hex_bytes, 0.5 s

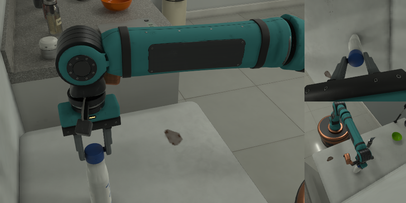R -122 499 514, 0 100 0, -95 0 -31, 44. Camera 1459, 0 59 81, 100 0 0

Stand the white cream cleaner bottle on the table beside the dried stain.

7977716A1808804801B33
